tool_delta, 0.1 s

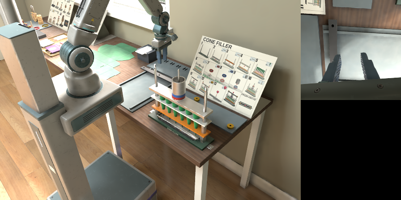R 19 642 1270, 0 100 0, -63 -1 -78, 37. Base. Camera 832, -4 58 81, 100 7 0

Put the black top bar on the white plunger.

R469473531501501507500 B500500500
